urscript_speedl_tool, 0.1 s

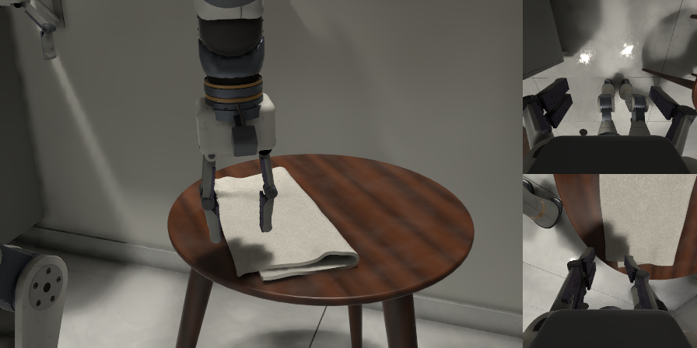R -32 336 621, 1 100 0, 99 -1 17, 49. L -421 221 1003, 0 100 0, 94 0 -34, 120. Camera 874, -1 41 91, 100 2 0

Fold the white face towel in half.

speedl(in_tool([-0.013, -0.003, 0.003, 0.00, 0.00, 0.00]), a=5) # right
rq_move(151) # right
speedl(in_tool([0.000, 0.000, 0.000, 0.00, 0.00, 0.00]), a=5) # left
rq_move(0) # left
